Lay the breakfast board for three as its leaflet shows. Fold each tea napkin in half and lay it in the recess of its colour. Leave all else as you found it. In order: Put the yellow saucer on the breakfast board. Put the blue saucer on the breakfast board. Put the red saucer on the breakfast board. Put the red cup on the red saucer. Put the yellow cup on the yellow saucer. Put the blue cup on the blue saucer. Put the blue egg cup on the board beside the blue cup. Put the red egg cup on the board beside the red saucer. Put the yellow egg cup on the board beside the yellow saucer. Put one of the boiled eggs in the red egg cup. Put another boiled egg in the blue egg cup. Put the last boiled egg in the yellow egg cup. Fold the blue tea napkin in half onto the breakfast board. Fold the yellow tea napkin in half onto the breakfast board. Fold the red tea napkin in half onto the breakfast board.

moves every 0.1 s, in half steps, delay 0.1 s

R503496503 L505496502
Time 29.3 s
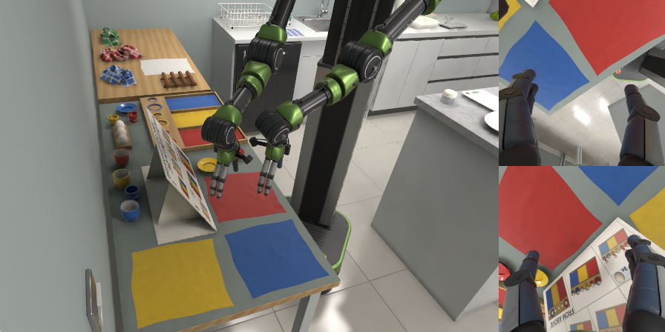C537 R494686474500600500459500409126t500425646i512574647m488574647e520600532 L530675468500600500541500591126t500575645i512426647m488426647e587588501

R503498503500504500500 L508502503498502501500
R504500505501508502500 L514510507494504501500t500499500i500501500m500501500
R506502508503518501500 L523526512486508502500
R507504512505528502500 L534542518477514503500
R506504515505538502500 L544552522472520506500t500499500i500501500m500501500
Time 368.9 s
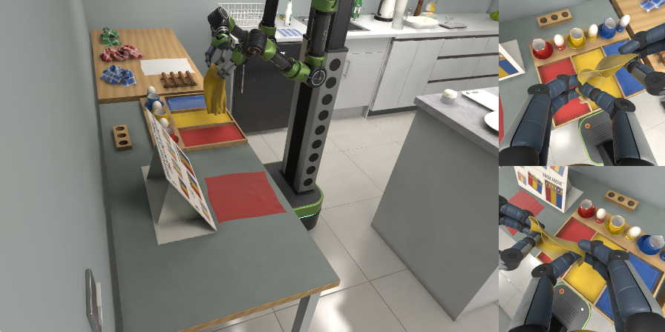C537 R468649631466571438413500549000t500493646i512504647m488505648e532649722 L480651612437577505508500600000t500504641i512494644m488492645e582649626

B499488500
B500494500
hold
hold
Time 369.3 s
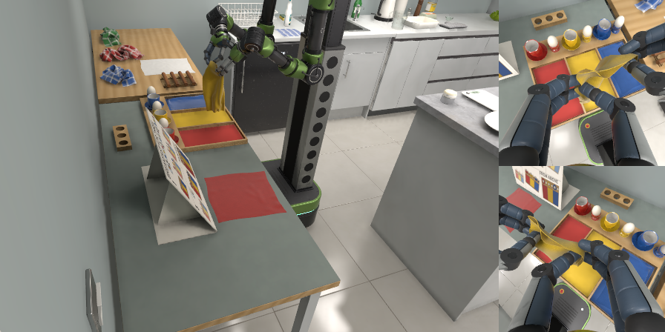C537 R467649636466571438413500548000t500493646i512504647m488505648e530649728 L478651618436577505508500600000t500504641i512494644m488492645e580649632

hold
hold
L503498503
hold
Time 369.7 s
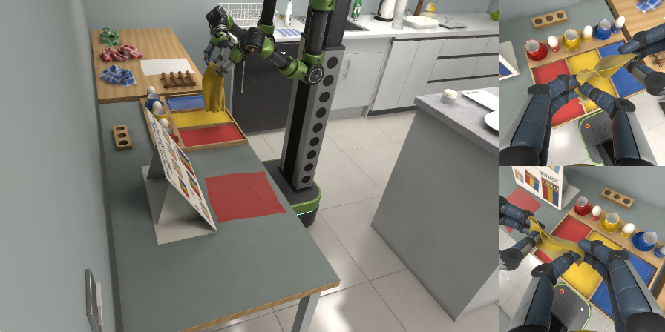C537 R467649636466571438413500549000t500493646i512504647m488505648e530649728 L478651617436577505508500600000t500504641i512494644m488492645e580649632

hold
hold
hold
hold
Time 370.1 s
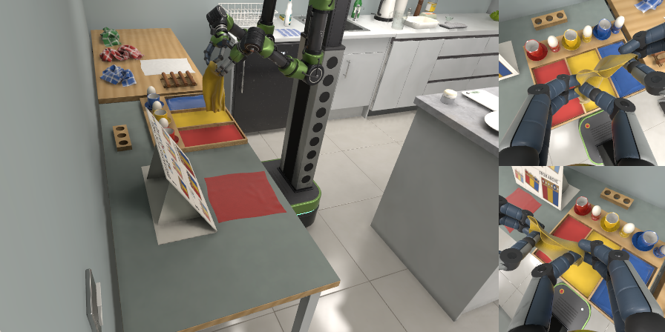C537 R467649636466571438413500549000t500493646i512504647m488505648e530649728 L478651617436577505508500600000t500504641i512494644m488492645e580649632

hold
hold
hold
hold
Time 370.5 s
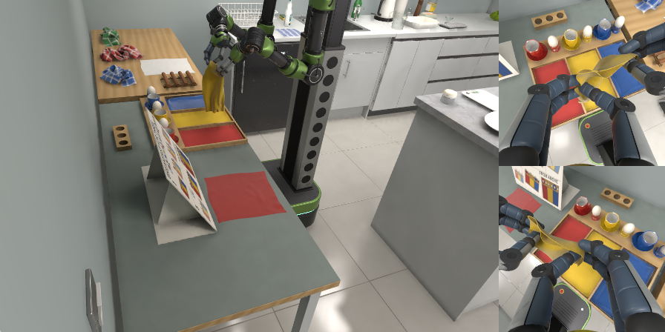C537 R467649636466571438413500549000t500493646i512504647m488505648e530649728 L478651617436577505508500600000t500504641i512494644m488492645e580649632

hold
hold
hold
hold
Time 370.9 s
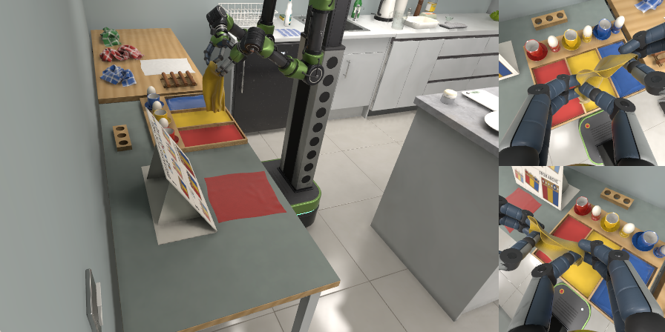C537 R467649636466571438413500549000t500493646i512504647m488505648e530649728 L478651617436577505508500600000t500504641i512494644m488492645e580649632

hold
hold
hold
hold
hold
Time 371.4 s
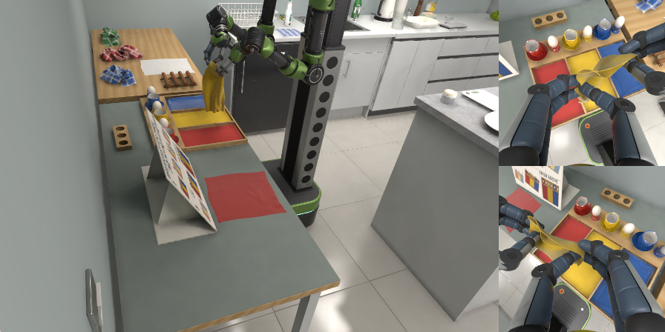C537 R467649636466571438413500549000t500493646i512504647m488505648e530649728 L478651617436577505508500600000t500504641i512494644m488492645e580649632

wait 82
R507500506 L507500506
R514500512 L511500510
R527500521 L522502521
R538498532 L530504529
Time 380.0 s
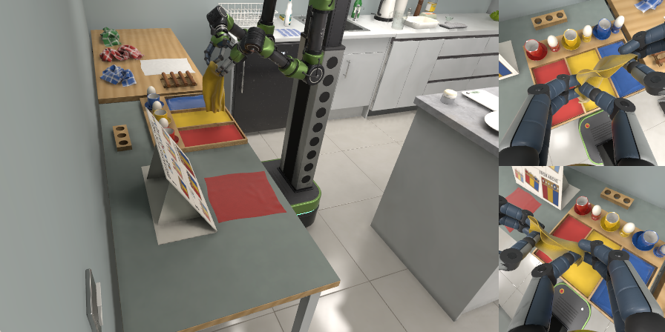C537 R468650637466571438413500549000t500493646i512503647m488505648e531649729 L479651618436577505508500600000t500504641i512494644m488492645e582649633

R548500540 L539506535
R553502542 L543508540
R554504544 L545508539
R553504542 L544508537
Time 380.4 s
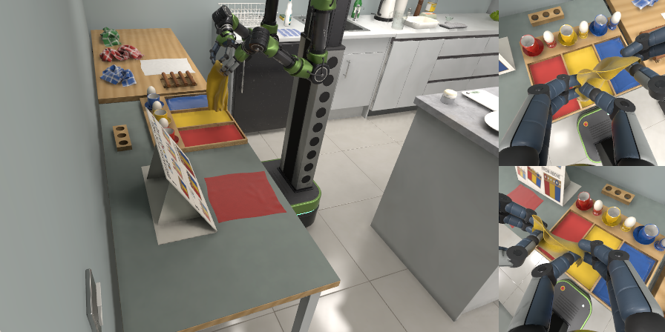C537 R475650643466571438413500549000t500493646i512503647m488505648e539649735 L485652624436577505508500600000t500504641i512494644m488492645e590648637

R553504542 L544510537
R551504543 L544510536
R551504543 L544512536
R549504542 L542512532
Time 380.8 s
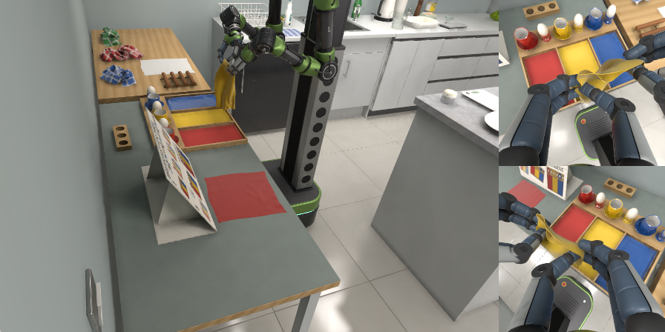C537 R483651649466571438413500549000t500493646i512503647m488505648e548648743 L492654630436577505508500600000t500504641i512494644m488492645e600646640

R546506537 L539514529500502500500
R545510533500502500500 L537516525
R540512526 L534518523
R536514524500504500500 L532518519500502500500
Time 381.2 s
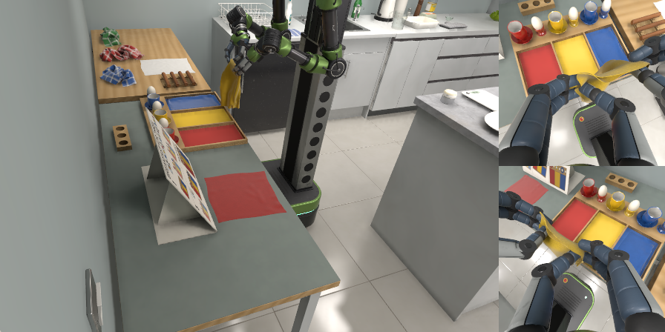C537 R491652655465571439413500549000t500493646i512503647m488505648e557646750 L498656635436577505509500600000t500504641i512494644m488492645e609642642

R534512518 L528518514
R533512516 L527518512500504500500
R530514515500502500500 L524520509
R526516515 L521520508
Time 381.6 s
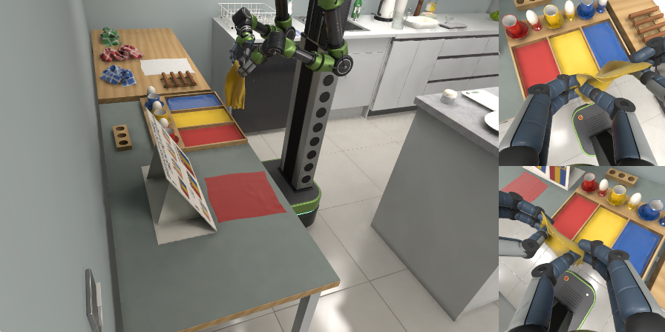C537 R496654658465571439414500550000t500493646i512503647m488505648e562643756 L503659637436577506510500599000t500504641i512494644m488492645e615639644

R521514513500502500500 L516516506500502500500
R515508509 L512512503
R509504507 L507506501
hold
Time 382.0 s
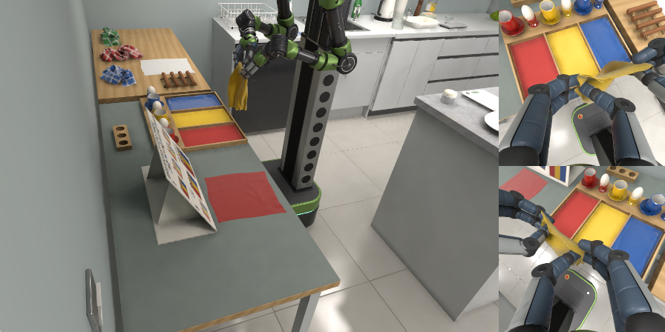C537 R500657660464571440414500551000t500493646i512503647m488505648e564641760 L506661639436577507512500599000t500504641i512494644m488492645e618638645

hold
hold
hold
hold
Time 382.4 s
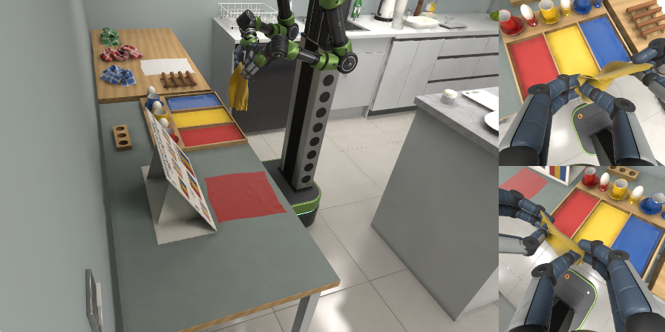C537 R500657660464571440414500551000t500493646i512503647m488505648e565641760 L506661639436577507512500599000t500504641i512494644m488492645e619638645

hold
hold
hold
hold
